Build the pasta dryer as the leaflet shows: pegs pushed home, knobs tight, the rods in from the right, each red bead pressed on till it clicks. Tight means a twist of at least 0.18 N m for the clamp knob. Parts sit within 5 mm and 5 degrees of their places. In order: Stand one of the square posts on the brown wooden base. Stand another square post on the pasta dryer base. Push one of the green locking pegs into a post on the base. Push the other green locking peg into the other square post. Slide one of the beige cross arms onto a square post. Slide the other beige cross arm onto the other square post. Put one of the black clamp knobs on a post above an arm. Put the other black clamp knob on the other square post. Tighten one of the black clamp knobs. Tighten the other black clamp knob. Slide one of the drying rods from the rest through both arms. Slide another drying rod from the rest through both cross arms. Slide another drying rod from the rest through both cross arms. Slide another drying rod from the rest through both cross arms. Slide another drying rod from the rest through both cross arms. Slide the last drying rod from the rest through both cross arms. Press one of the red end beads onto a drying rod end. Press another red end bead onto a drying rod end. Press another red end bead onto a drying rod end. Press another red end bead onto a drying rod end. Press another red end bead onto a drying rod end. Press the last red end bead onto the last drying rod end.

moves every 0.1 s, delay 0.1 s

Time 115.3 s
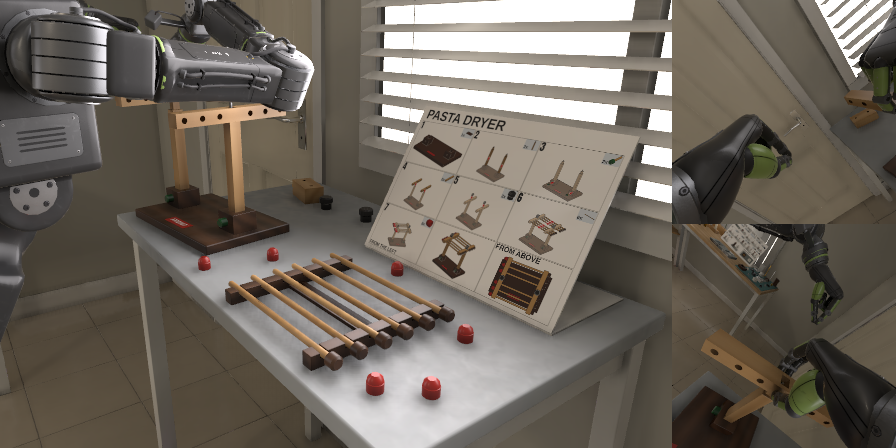C519 R409530558486598518430478568023t515527624i523565625m506565625r490543556l478541551e478517480 L380515601537591521422542454000t514455624i517447625m506455563r490457556l478458551e278506551

hold
hold
R500504498500501500500
R500510499
R500510499499500500500
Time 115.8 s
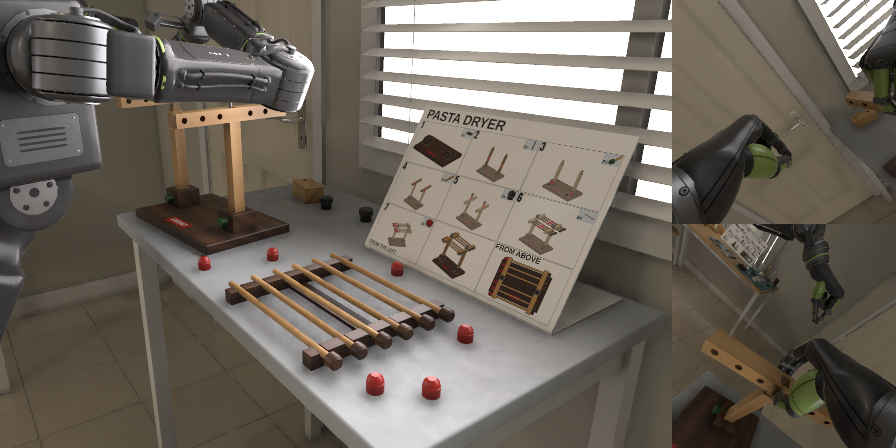C519 R409532558487598517431478569023t515527624i523565625m506565625r490543556l478541551e478519479 L380515601537591521422542454000t514455624i517447625m506455563r490457556l478458551e278506551

R500506498500498500500
hold
hold
hold
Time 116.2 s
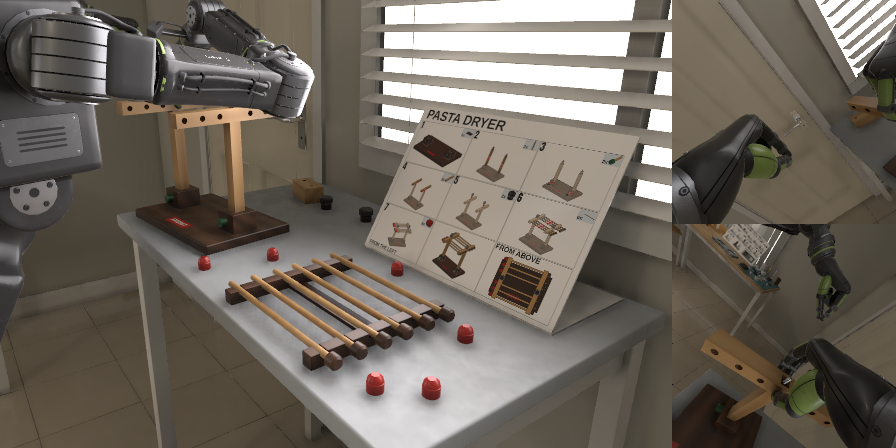C519 R409534558486598517430478568023t515527624i523565625m506565625r490543556l478541551e478520479 L380515601537591521422542454000t514455624i517447625m506455563r490457556l478458551e278506551

R500500499t501511497i500495498m500495498
R500501499t500499500i500499500m500499500
Rt500498500i500502500m500502500
R501499498t500496500i500504500m500504500
R502490497t500491500i500511500m500512500r500499502l500499501e501491501
R504480496500501500500t500490500i500511500m500512500r500497503l501497503
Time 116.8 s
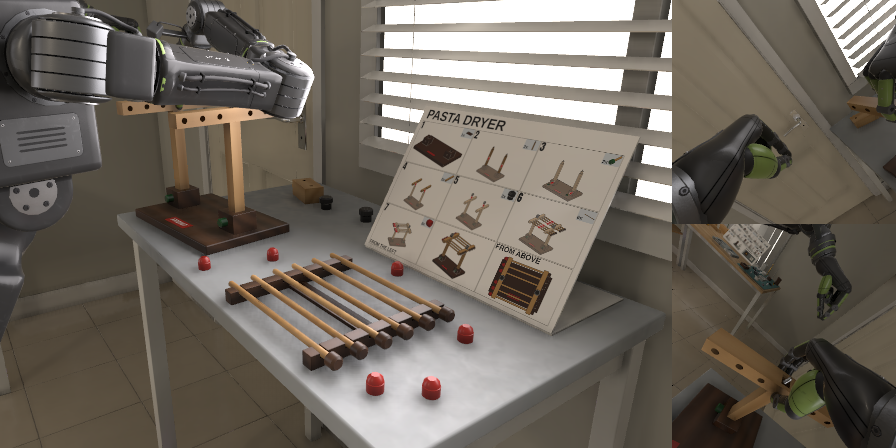C519 R409533558486598517430478568034t514521624i524571625m506571626r490543556l478541551e479519479 L380516601537591521422542454000t514455624i517447625m506455563r490457556l478458551e278506551

R514476498498506500500t500494500m500508499r500498506l501498505
R526478503496513501500r500499504
R537486508495520502500
R543494512493524502500r500500502l500500502
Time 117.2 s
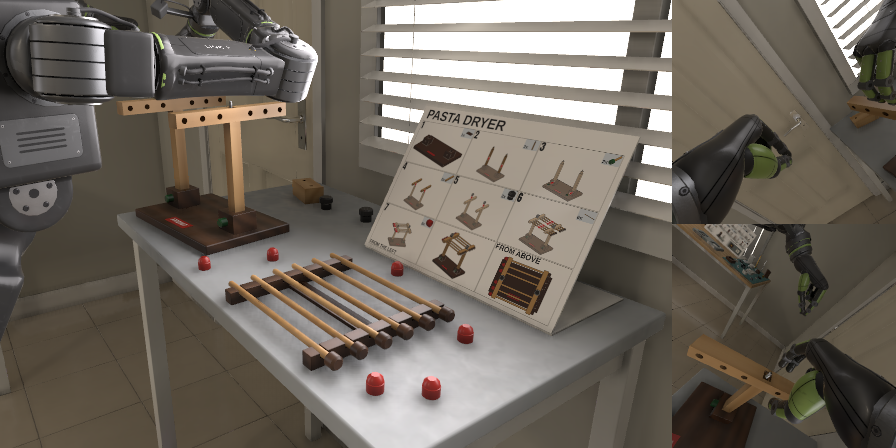C519 R419525560488598514444481580048t514515624i523578625m506579625r490540561l479539556e481512477 L380515601537591521422542454000t514455624i517447625m506455563r490457556l478458551e278506551

R547499514493526502500
R548502513494527502500r500500502l500500502
R550505510495527503500r500500502
R551507507496526504500r500500502l501500502e508495490
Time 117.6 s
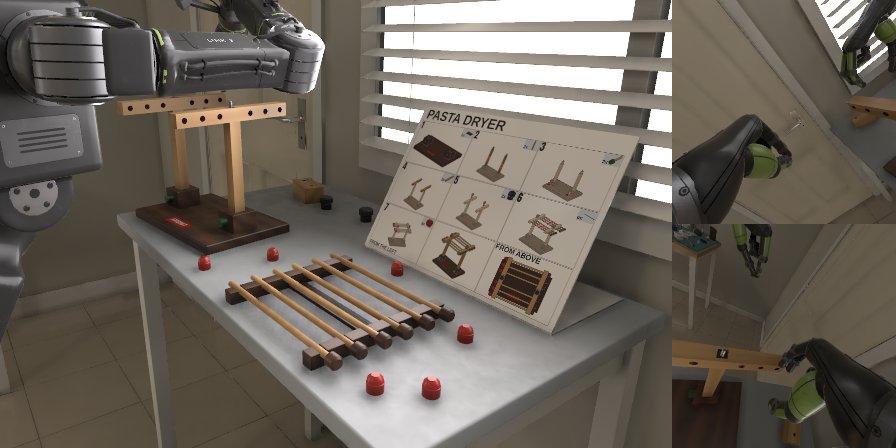C519 R441526566488599509480489597048t514515624i523578625m506579625r490540564l478539558e484509474 L380515601537591521422542454000t514455624i517447625m506455563r490457556l478458551e278506551

R551511503497524504500r500500502e508498489
R552514500498523504500
R551517499499523505500
R550518498499523505500
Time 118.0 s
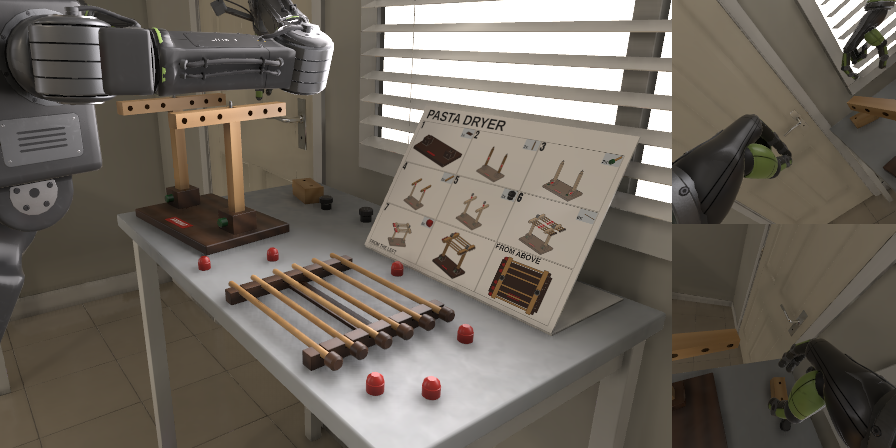C519 R463533567484598510517493598048t514515624i523578625m506579625r490540566l479539559e488511468 L381515601537591521422542455000t514455624i517447625m506455563r490457556l478458551e278506551

R548521495499522504500
R546524493499522503500
R544527491498523501500
R541529488497523500500
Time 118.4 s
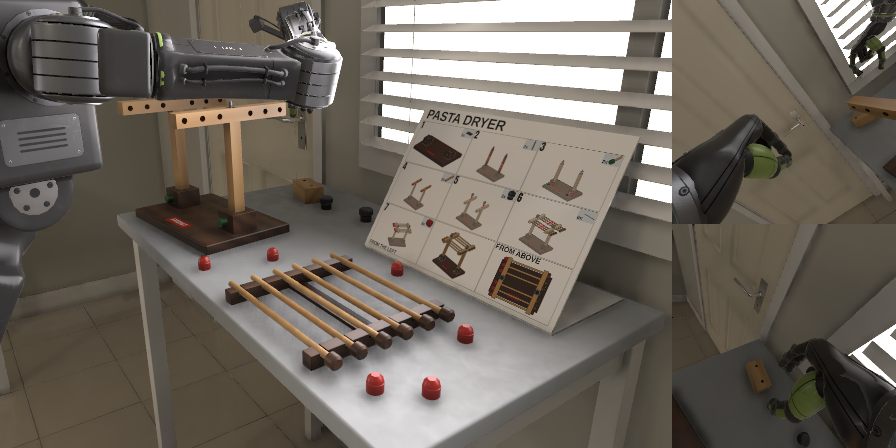C519 R483543566483598513549497587048t514515624i523578625m506579625r490540566l479539559e490515463 L380515601537591521422542454000t514455624i517447625m506455563r490457556l478458551e278506551

R538533485496522499500
R534535483496521498500e502509495
R530536481495521497500e501508496
R529538479494521497500e499512498
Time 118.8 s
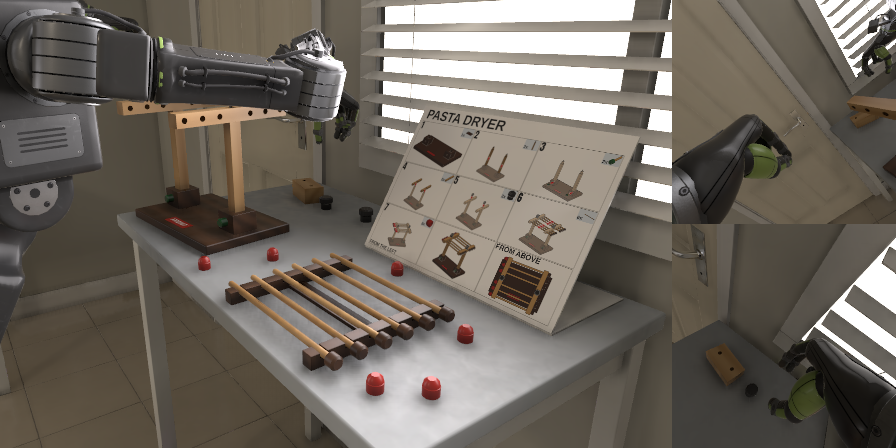C519 R499559559489599511574501567048t514515624i523578625m506579625r490540566l479539559e491520460 L380515601537591521422542454000t514455624i517447625m506455563r490457556l478458551e278506551

R527539480494520497500e497514500
R526540480494519496500e496513502
R525537480494518496500e495513505
R523534481495517496500e495511506
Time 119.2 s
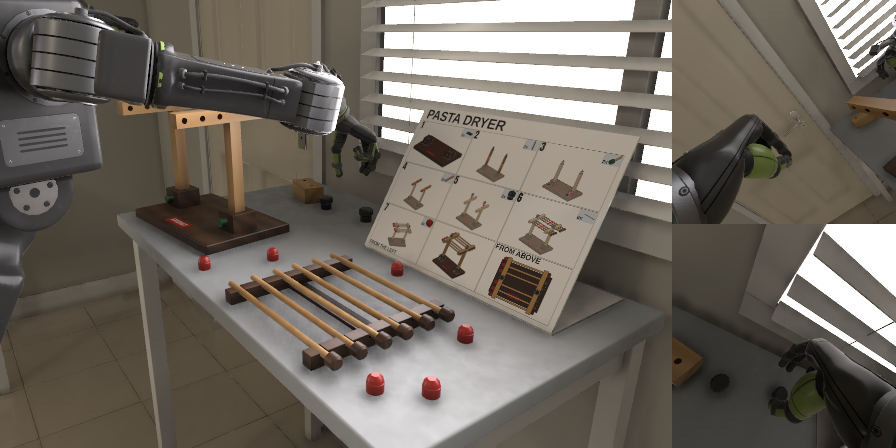C519 R511576551496600505591502542048t514515624i523578625m506579625r490540566l479539559e490525460 L380515601537591521422542454000t514455624i517447625m506455563r490457556l478458551e278506551

R517526485496513497500e495509506
R511515491498509498500
R506508495
R502502497499501500500
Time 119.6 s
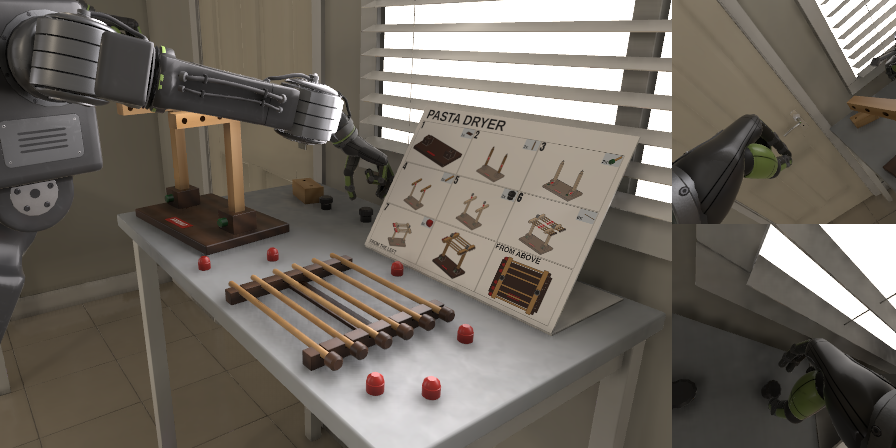C519 R517585547499600501596500529048t514515624i523578625m506579625r490540566l479539559e489528461 L380515601537591521422542454000t514455624i517447625m506455563r490457556l478458551e278506551

R500499498
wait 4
R500499499
hold
hold
R499507498
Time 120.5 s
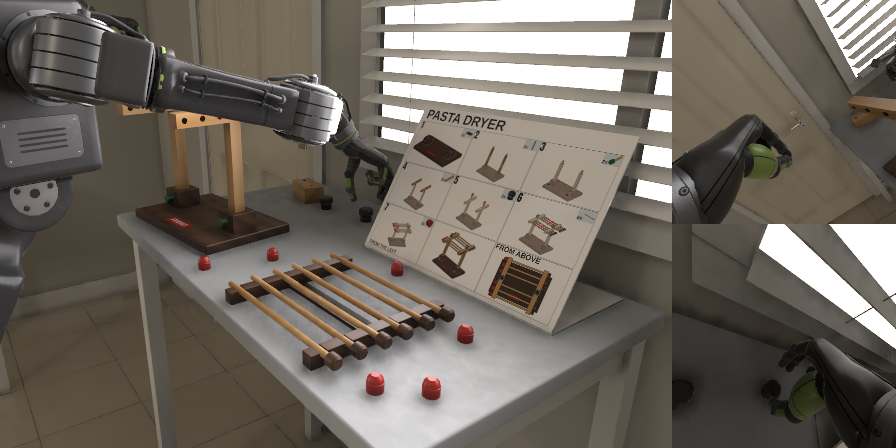C519 R517585547499600500596501528048t514515624i523578625m506579625r490540566l479539559e488528462 L380515601537591521422542454000t514455624i517447625m506455563r490457556l478458551e278506551

R499515497
R499518497
R500515498
R500509498
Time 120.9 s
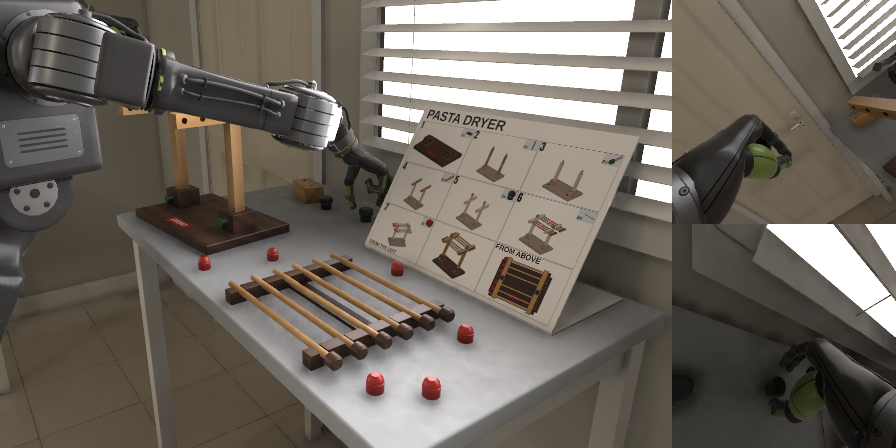C519 R516591546499600500596501529048t514515624i523578625m506579625r490540566l479539559e487532462 L380515601537591521422542454000t514455624i517447625m506455563r490457556l478458551e278506551

hold
hold
hold
Rt501512500i500488500m500489500
hold
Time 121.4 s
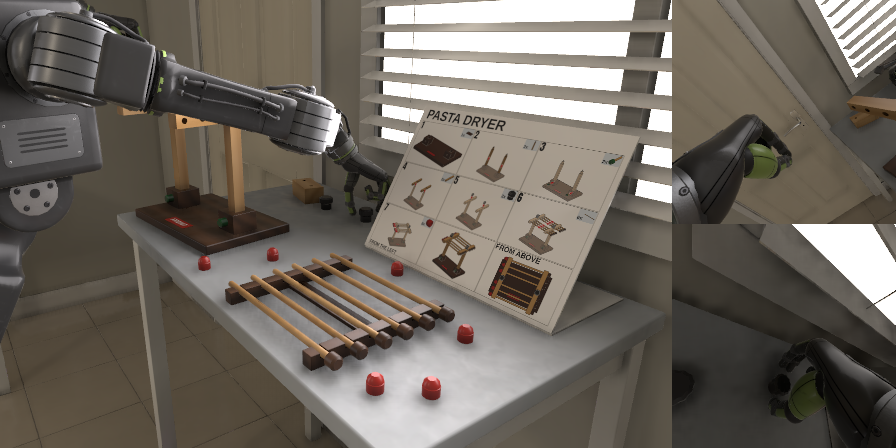C519 R516593546499600501596501528047t514516624i523578625m506579625r490540566l479539559e487532462 L380515601537591521422542454000t514455624i517447625m506455563r490457556l478458551e278506551

Rt500511500i500488500m500489500
Rt500501500i500499500m500499500
Rt501509498i499497499m500497499r500500498l500501498
Rt502518495i499494498m500493497r500500497l500500497
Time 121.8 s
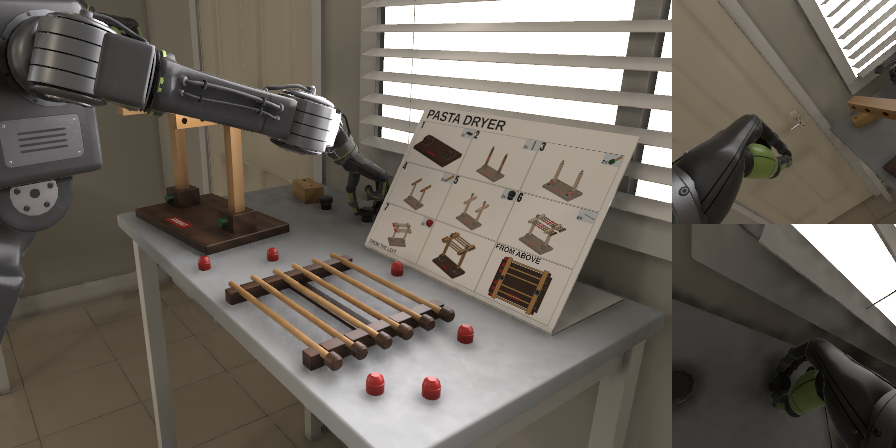C519 R516593546499600501596501528028t515525624i524567625m506569625r490540566l479539559e487532462 L380515601537591521422542454000t514455624i517447625m506455563r490457556l478458551e278506551

Rt502520494i499491498m500491497r500500497
Rt501520494i499489497m500488496r500500497l501500497
R500494499t501520494r500500497
R500484499m499488496r500500497l501501498
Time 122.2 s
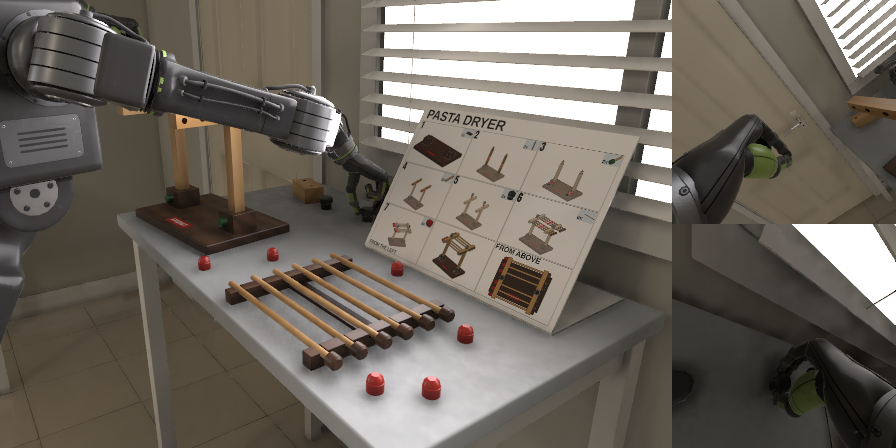C519 R516593546499600500596501528025t516527624i524566625m507569625r490540562l479539556e487532461 L380515601537591521422542454000t514455624i517447625m506455563r490457556l478458551e278506551

R499472498r500500497l500500498
R496462497500498500500
R490456495500493500500r500501498l500501498e510480489
R483453491500488500500e513477482
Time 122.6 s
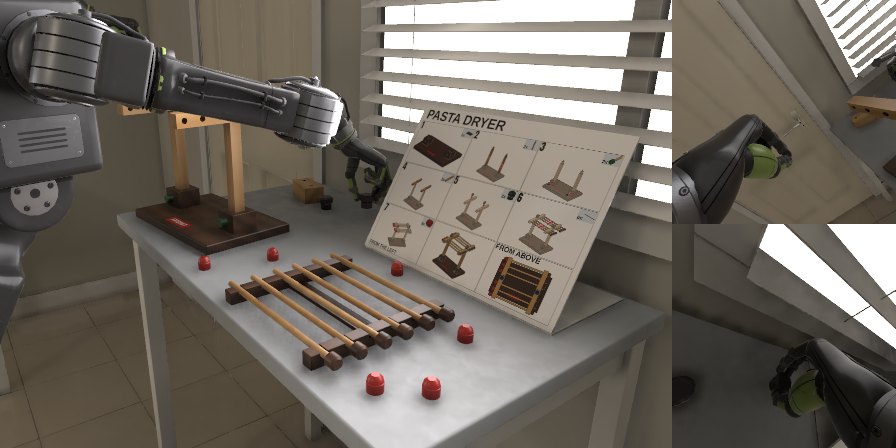C519 R515580546499600501595500531025t516527624i524566625m506568625r490540558l479539553e491526458 L380515601537591521422542454000t514455624i517447625m506455563r490457556l478458551e278506551

R477453489500485500500
R474453488500483500500r499501498l500501499
R474452489500482501500
R474452489500482501500
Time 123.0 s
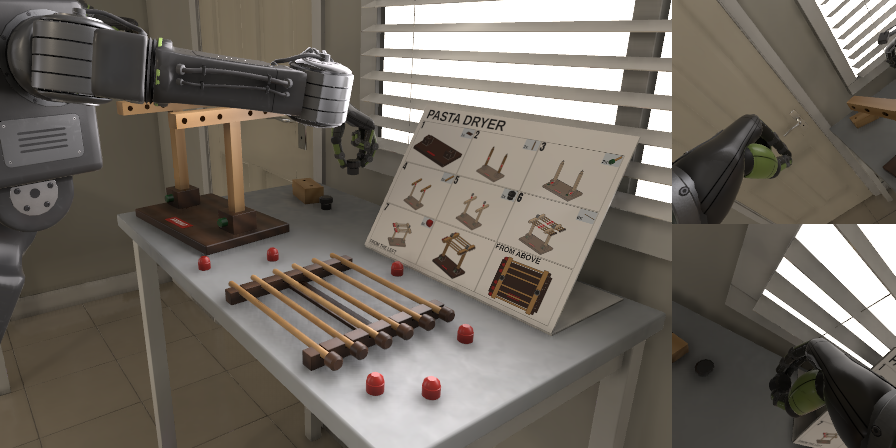C519 R505560541500600501585500552025t516527624i524566625m506568625r490542557l479541552e495517450 L380515601537591521422542454000t514455624i517447625m506455563r490457556l478458551e278506551

R474452489500482500500e505479489
R474452488499482500500e504476491
R473452488499482501500
R471454487500481501500
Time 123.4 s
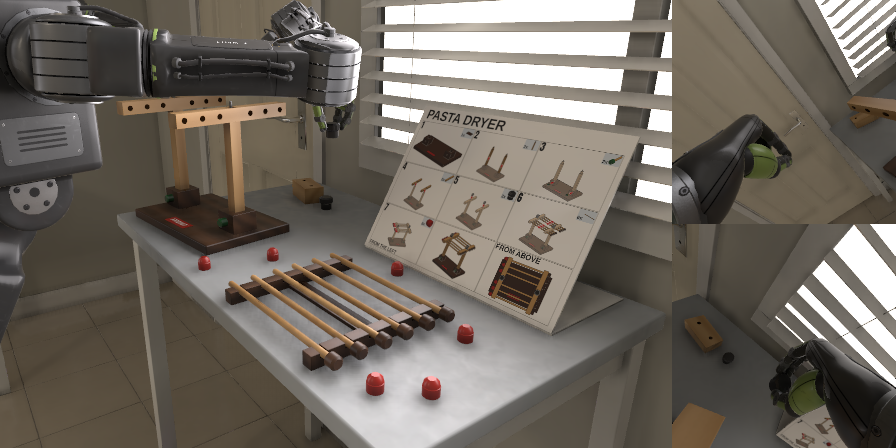C519 R494539537500600500568500573025t516527624i524566625m506568625r490542556l478541551e497508445 L380516601537591521422542454000t514455624i517447625m506455563r490457556l478458551e278506551

R467458485500478501500
R463464483500475501500
R459471482500473501500
R457478481500472500500
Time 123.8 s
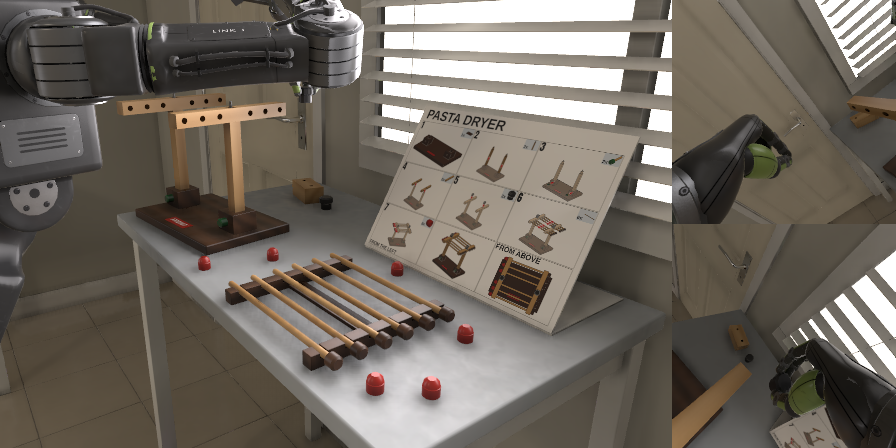C519 R478523530500600500540500592025t516527624i524566625m506568625r490542556l478541551e498503442 L380515601537591521422542454000t514455624i517447625m506455563r490457556l478458551e278506551

R456485481500472500500
R456490481499472501500e500497498
R458494481499472501500
R461496482500474501500
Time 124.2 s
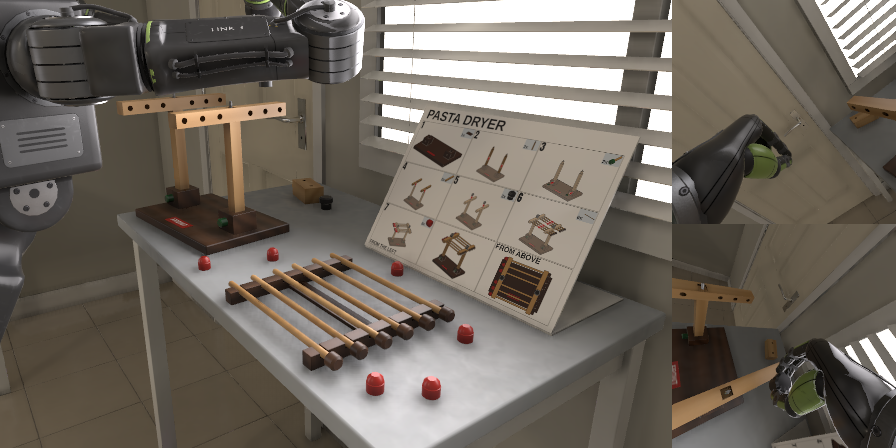C519 R460517522501600500499500600025t516527624i524566625m506568625r490542556l478541551e498502440 L380515601537591521422542454000t514455624i517447625m506455563r490457556l478458551e278506551

R470504486500480501500
R483512492500489501500
R493513496500495501500
hold
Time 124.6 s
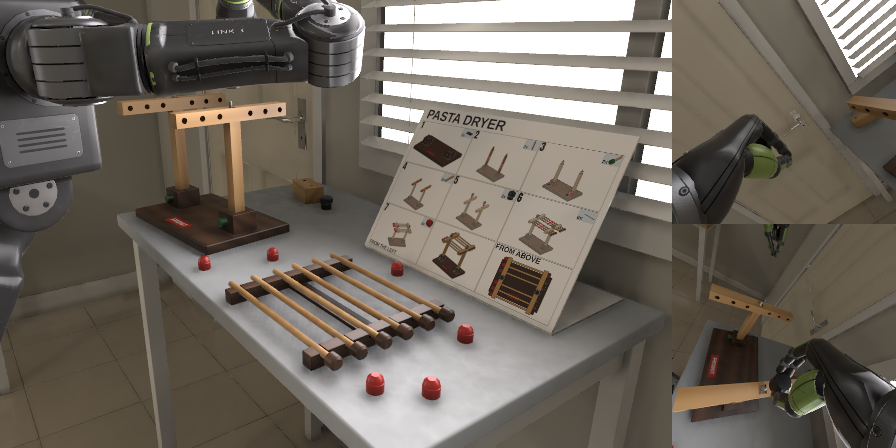C519 R449520517501600500475500597025t516527624i524566625m506568625r490542556l478541551e498505440 L380515601537591521422542454000t514455624i517447625m506455563r490457556l478458551e278506551

hold
hold
hold
hold
R499504497
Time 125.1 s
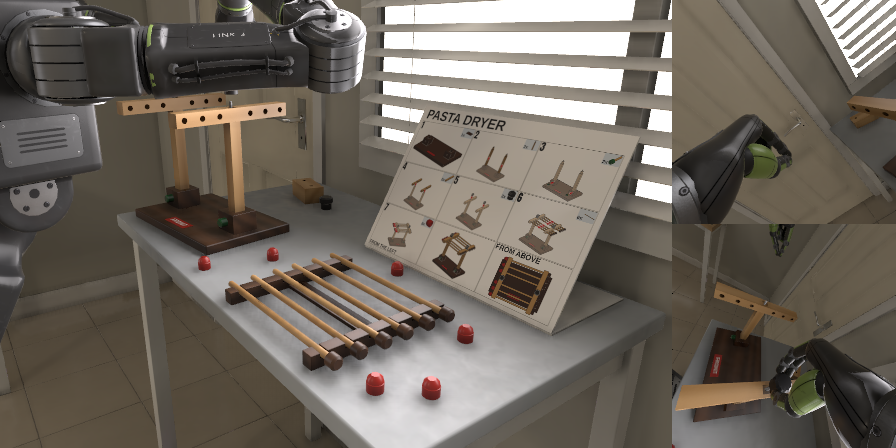C519 R449521517500600500474500597025t516527624i524566625m506568625r490542556l478541551e498505440 L380515601537591521422542454000t514455624i517447625m506455563r490457556l478458551e278506551

R498508495
R499508495
R500507497
R500507498
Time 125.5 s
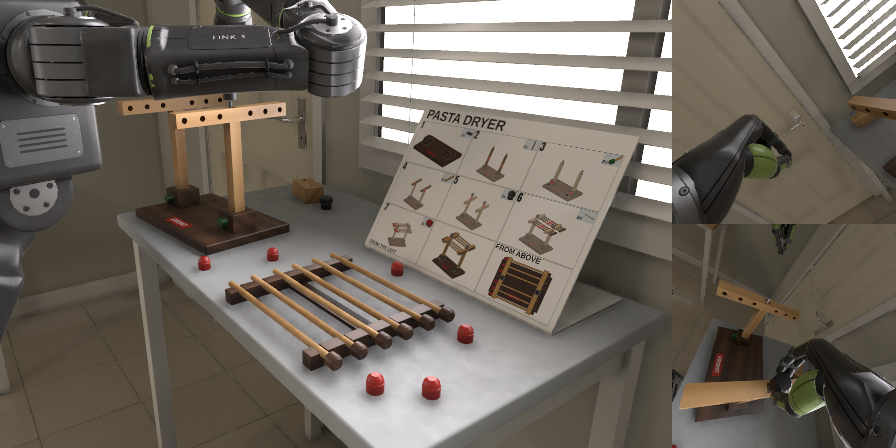C519 R448524516500600500474500597025t516527624i524566625m506568625r490542556l478541551e499507439 L380515601537591521422542454000t514455624i517447625m506455563r490457556l478458551e278506551

R500506498
R500503498
hold
hold
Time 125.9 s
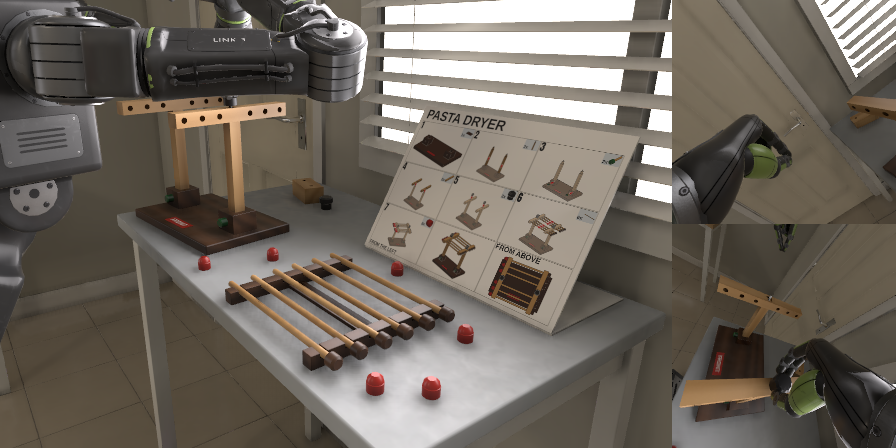C519 R448526516500600500474500597025t515527624i524566625m506568625r490542556l478541551e499508438 L380515601537591521422542454000t514455624i517447625m506455563r490457556l478458551e278506551

hold
R501501499t500511498i499495499m500494499r500501500
R501502499t499500500i500499500m500499500r500500499
R500502498t500498500i500502500m500502500r500499500
R500500498t500496500i500504500m500504500r500499500
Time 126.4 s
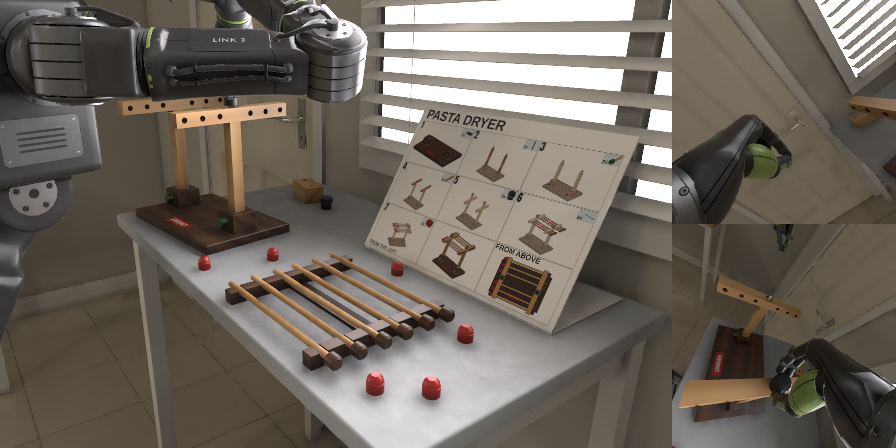C519 R448526516500600500474500597028t515525624i524566625m506569625r490542556l478541551e499508438 L380515601537591521422542454000t514455624i517447625m506455563r490457556l478458551e278506551

R500490498t500491500i500512500m500511500r500499502l500499502
R501478500500501500500t500491500r500499504l501497503
R508471508500503500500m500505500r500499507l500498505
R516470517500505500500m501500500l500499503
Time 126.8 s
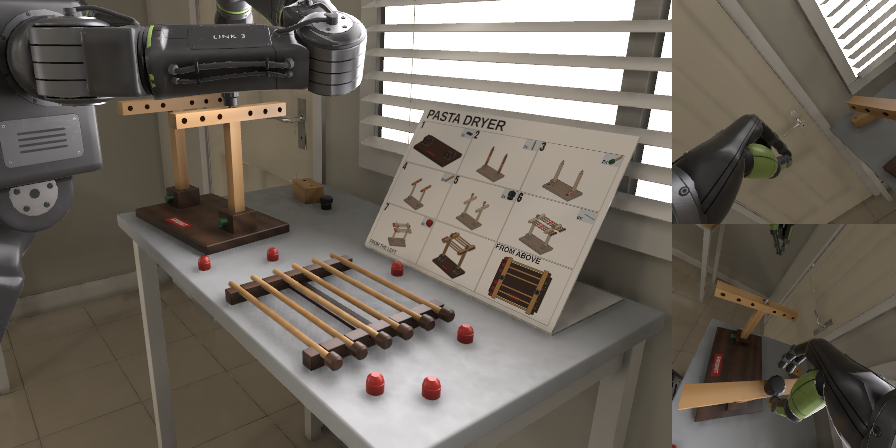C519 R450519518500600500476500597047t515516624i524578625m506579625r490540561l479539555e498505441 L380515601537591521422542454000t514455624i517447625m506455563r490457556l478458551e278506551

R525472527500508500500r500500504l500500502
R531477534501510500500r500500502l501500502e494485519
R534484538501511500500r500500502e493487520
R534493538501511500500l501500502
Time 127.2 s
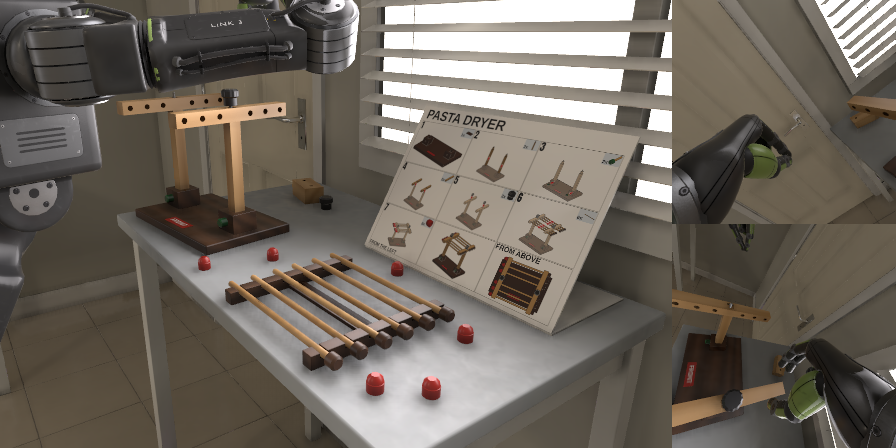C519 R462509533499600500490500599048t515515624i524578625m507578625r490540565l479539558e495498450 L381515601537591521422542454000t514455624i517447625m506455563r490457556l478458551e278506551

R532509535501511500500l500500502
R529525531501510500500
R524540525501507499500
R519548519500505499500
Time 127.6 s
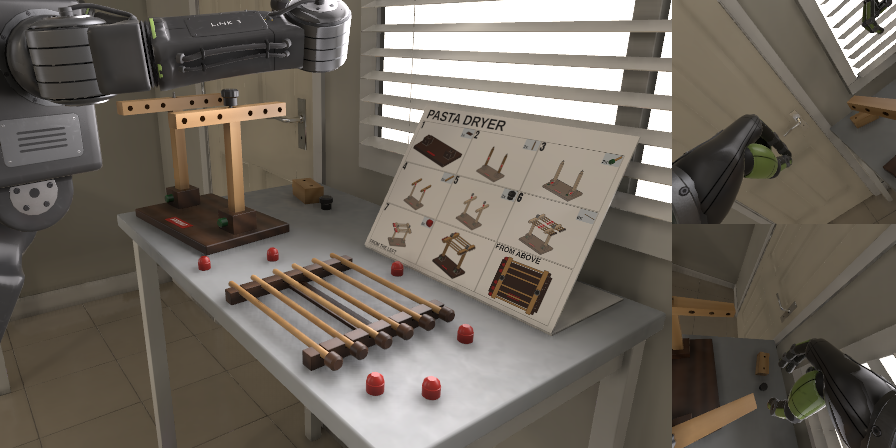C519 R474518547499600500503500600048t515515624i524578625m507578625r490540566l479539559e494502456 L380515601537591521422542454000t514455624i517447625m506455563r490457556l478458551e278506551

R516551515500505499500
R514551514501505500500e499524503
R513551514501505500500e498522503
R514551514501505500500e496523506
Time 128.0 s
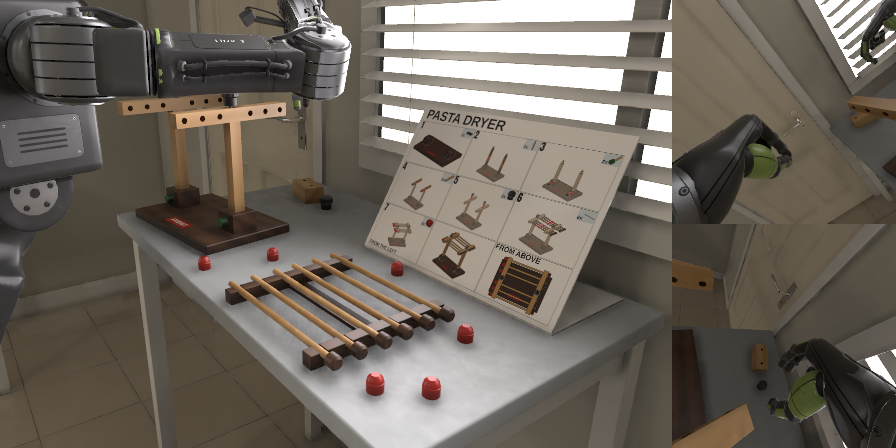C519 R481541555499600500511500599048t515515624i524578625m507578625r490540566l479539559e493512458 L380515601537591521422542454000t514455624i517447625m506455563r490457556l478458551e278506551

R514551514501504499500e495523506
R515551514501504499500
R515550514500504500500
R514549514500505500500
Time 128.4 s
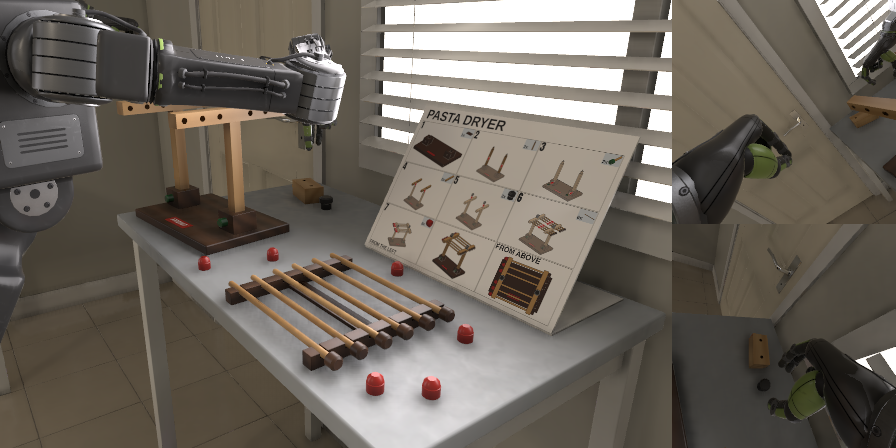C519 R487563562499600500517500599048t515515624i524578625m507578625r490540566l479539559e490522462 L380515601537591521422542454000t514455624i517447625m506455563r490457556l478458551e278506551

R513548513501505500500
R512545512501504499500
R510534509501503499500
R506522506
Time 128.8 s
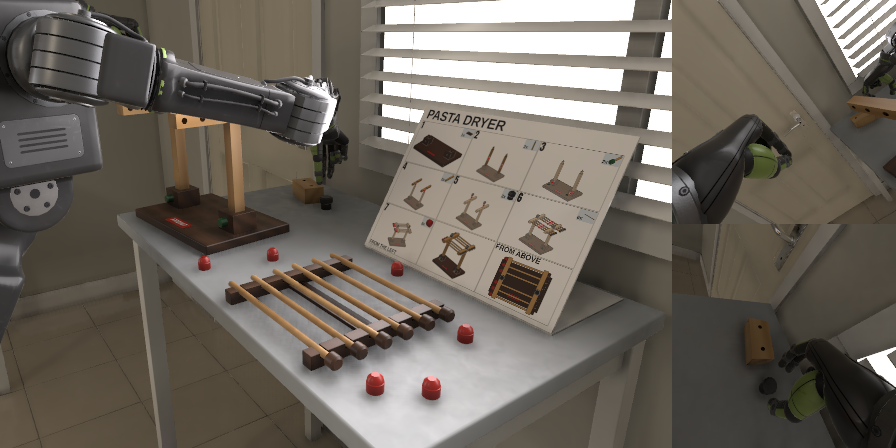C519 R492582568499600500523500597048t515515624i524578625m507578625r490540566l479539559e485531467 L380515601537591521422542454000t514455624i517447625m506455563r490457556l478458551e278506551

R503510502
hold
R501498498500501500500
hold
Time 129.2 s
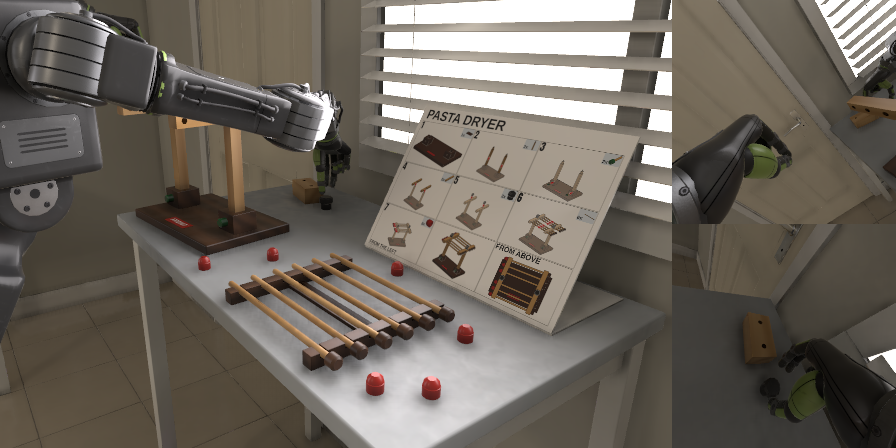C519 R493585569499600501524500597048t515515624i524578625m507578625r490540566l479539559e484532468 L380515601537591521422542454000t514455624i517447625m506455563r490457556l478458551e278506551

hold
hold
R500507499
R500515498
R500518497
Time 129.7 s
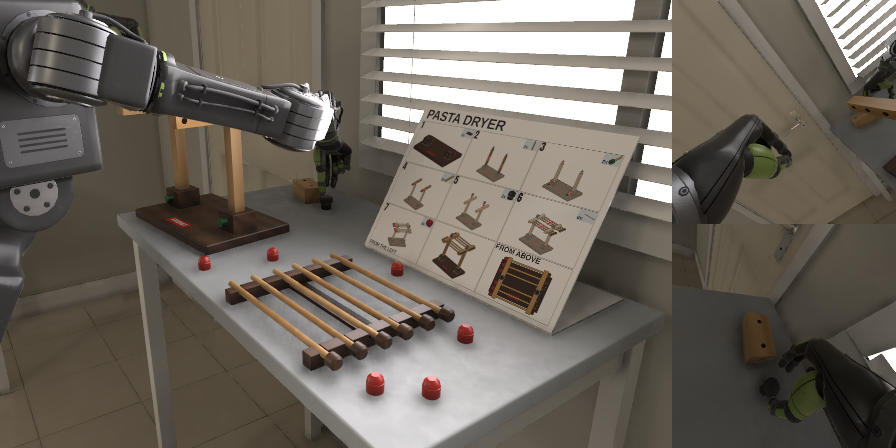C519 R493587569499600500524500597048t515515624i524578625m507578625r490540566l479539559e483534468 L380515601537591521422542454000t514455624i517447625m506455563r490457556l478458551e278506551

R500516498e496504502
R500509499
hold
hold
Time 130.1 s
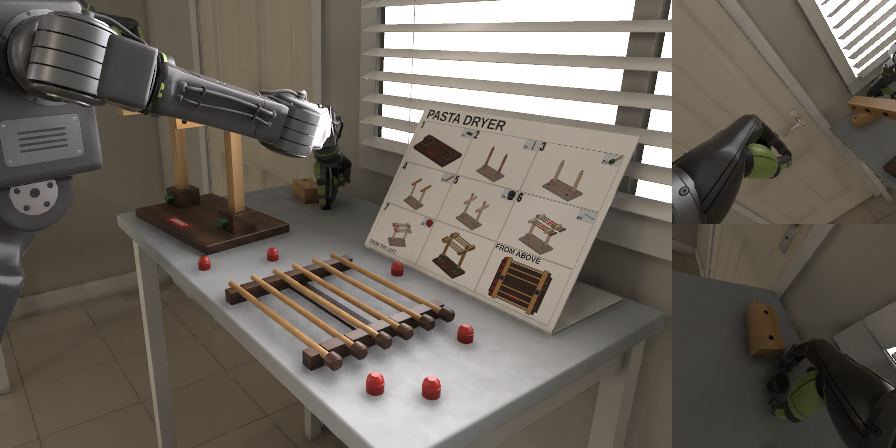C519 R493593569499600501524500597048t515515624i524578625m507578625r490540566l479539559e482535469 L381515601537591521422542454000t514455624i517447625m506455563r490457556l478458551e278506551

hold
R500499498t500512500i500488500m500488500
hold
Rt500511500i500488500m500489500
Rt500503500i500495500
